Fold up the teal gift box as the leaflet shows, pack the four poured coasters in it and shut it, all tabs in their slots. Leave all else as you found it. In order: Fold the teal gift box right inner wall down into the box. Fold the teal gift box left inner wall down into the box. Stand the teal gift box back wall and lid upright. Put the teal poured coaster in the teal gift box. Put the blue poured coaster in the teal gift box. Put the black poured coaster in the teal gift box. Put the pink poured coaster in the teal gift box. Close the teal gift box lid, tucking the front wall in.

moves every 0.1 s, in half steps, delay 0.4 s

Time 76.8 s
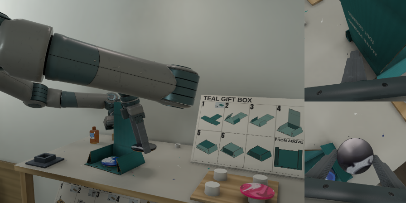C508 R489583511524597507528500404093e513518432 L476598548535571438413500451000e369539572

R466506524
R487502507
hold
hold
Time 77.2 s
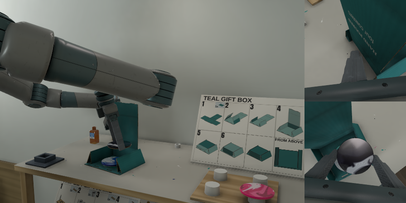C508 R468585524524597507531499405093e501521452 L476598548535571438413500451000e369539572

hold
hold
hold
R502498494
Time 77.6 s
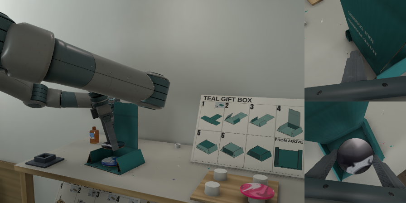C508 R461586528523597508531500405093e498523456 L476598548535571438413500451000e369539572

R505498494
hold
hold
hold
R497522498498500499500
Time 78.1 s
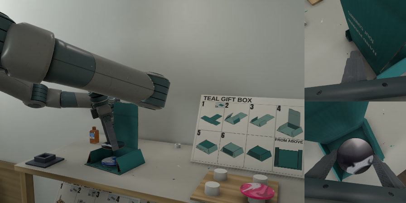C508 R461586528523597508531500405093e498523456 L476598548535571438413500451000e369539572

R496548499
R496568499
R498568499
R500556497
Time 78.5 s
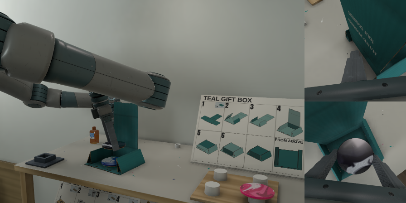C508 R462587528523597508531501405093e498523455 L476598548535571438413500451000e369539572

R501540496
R501522496
hold
hold
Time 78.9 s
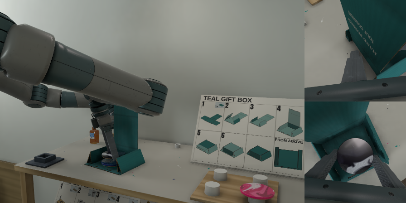C508 R462598528524597507531499405093e496527455 L476598548535571438413500451000e369539572

R500506497
hold
hold
R500506497502500501514
